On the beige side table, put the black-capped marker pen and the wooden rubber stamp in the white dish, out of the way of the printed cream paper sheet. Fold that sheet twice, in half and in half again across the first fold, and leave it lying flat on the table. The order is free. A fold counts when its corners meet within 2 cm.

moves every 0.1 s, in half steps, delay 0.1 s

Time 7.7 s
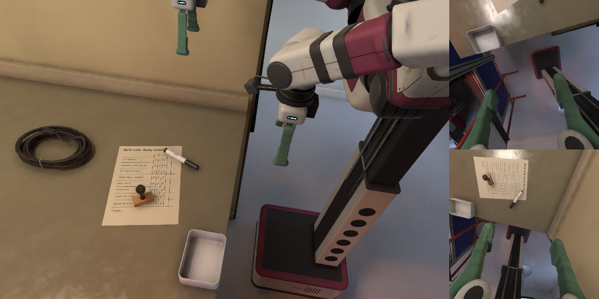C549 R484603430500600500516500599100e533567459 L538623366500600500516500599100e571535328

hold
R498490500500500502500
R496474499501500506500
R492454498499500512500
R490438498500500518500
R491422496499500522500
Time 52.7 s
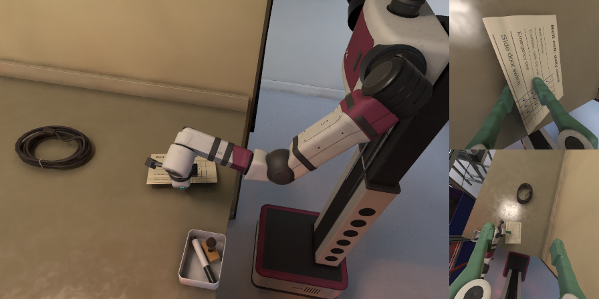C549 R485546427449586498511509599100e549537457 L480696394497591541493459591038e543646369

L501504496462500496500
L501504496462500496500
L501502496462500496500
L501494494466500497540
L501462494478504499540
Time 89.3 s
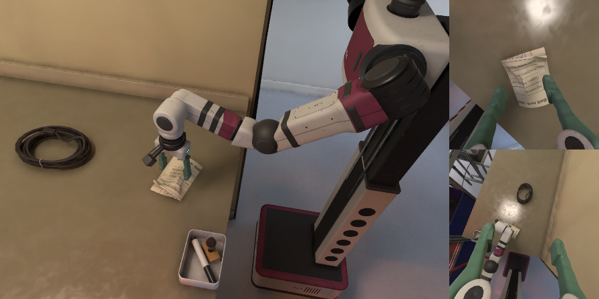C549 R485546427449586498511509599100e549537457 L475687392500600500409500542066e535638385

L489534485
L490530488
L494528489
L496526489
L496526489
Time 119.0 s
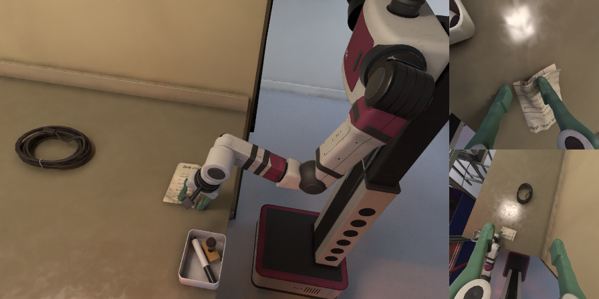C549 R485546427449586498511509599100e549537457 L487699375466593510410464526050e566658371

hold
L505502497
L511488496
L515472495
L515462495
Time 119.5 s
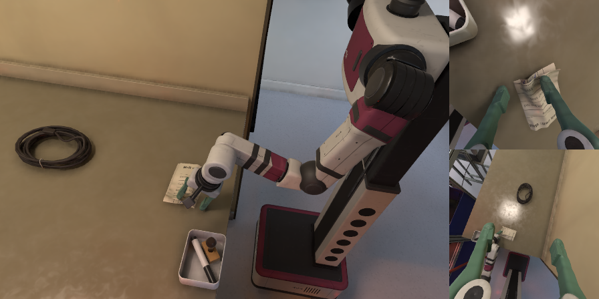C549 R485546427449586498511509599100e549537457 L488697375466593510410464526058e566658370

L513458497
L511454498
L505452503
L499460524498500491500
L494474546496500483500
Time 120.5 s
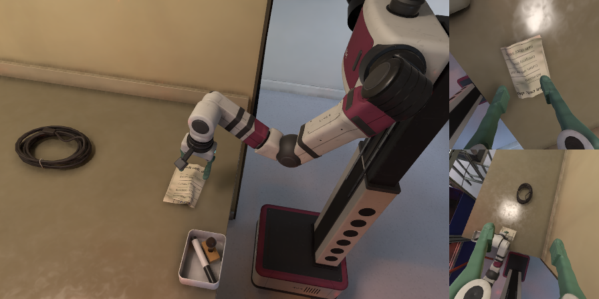C549 R485546427449586498511509599100e549537457 L488684393489599503404489527058e553651386

L496504538497500487500
L498502518499500494500
L501500506
hold
hold
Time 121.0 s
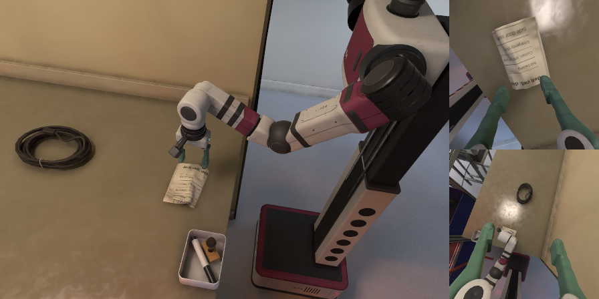C549 R485546427449586498511509599100e549537457 L488685401498600501404498527058e547645393

L501484488505500515540
L504468474508500530540
L508456463505500534540
L507450457503500531540
L506448454502500529538
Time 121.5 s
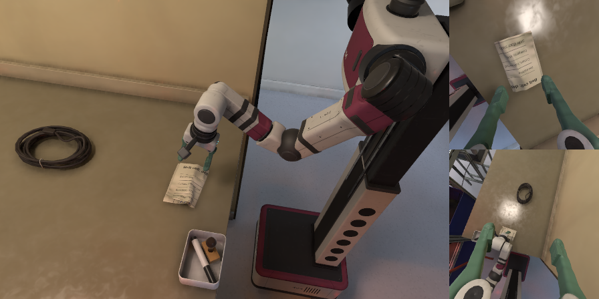C549 R485546427449586498511509599100e549537457 L488677395477597505406477527066e554651391

L505450456500500527500
L504460464500500520500
L502470474501500515500
L501484486
L500496498500500502500
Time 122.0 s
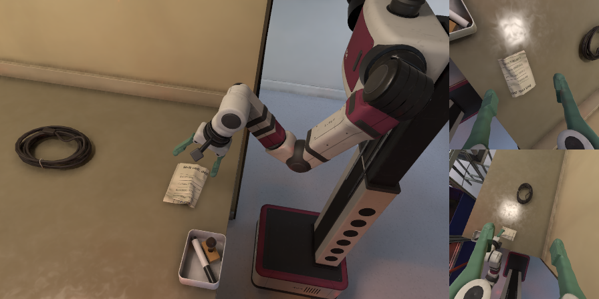C549 R485546427449586498511509599100e549537457 L490666385458591507413458526100e560655385

hold
hold
hold
hold
hold
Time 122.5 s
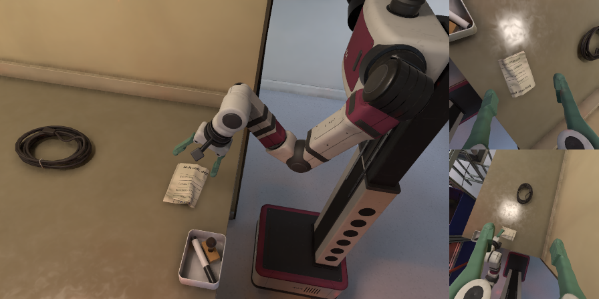C549 R485546427449586498511509599100e549537457 L490666385458591506413458526100e560655385

hold
hold
hold
hold
hold
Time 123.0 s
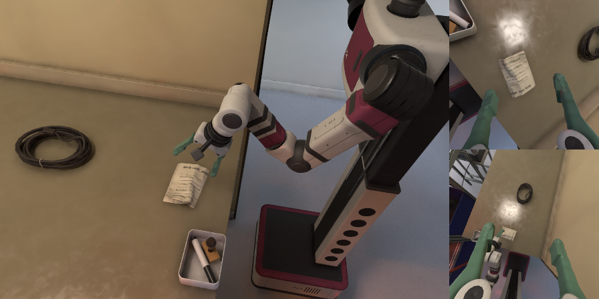C549 R485546427449586498511509599100e549537457 L490666385458591507413458526100e560655385

done
